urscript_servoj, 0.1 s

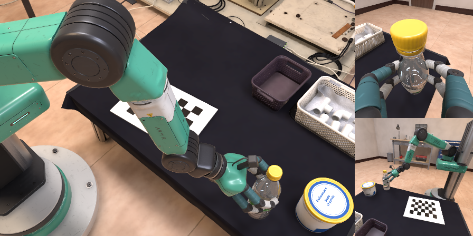R joints -34 67 96 1 -39 90, 645 393 144, 69 46 -56, 56 -83 0, 48, tips 18 -33 146, 18 30 146, -18 33 146, -18 -35 146. Torso joints 455. Camera 691 17 868, -39 44 -81, 75 66 0
servoj([-0.5936, 1.1709, 1.6732, 0.0093, -0.6762, 1.5623])
rq_move(159)
set_thumb([0.018, -0.033, 0.146])
set_index([0.018, 0.030, 0.146])
set_middle([-0.018, 0.033, 0.146])
set_ring([-0.018, -0.035, 0.146])
set_torso([0.455])

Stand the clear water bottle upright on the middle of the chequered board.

servoj([-0.6008, 1.1098, 1.7191, 0.0189, -0.6621, 1.5584])
rq_move(188)
set_thumb([0.018, -0.015, 0.141])
set_index([0.018, 0.001, 0.135])
set_middle([-0.018, 0.002, 0.136])
set_ring([-0.018, -0.001, 0.135])
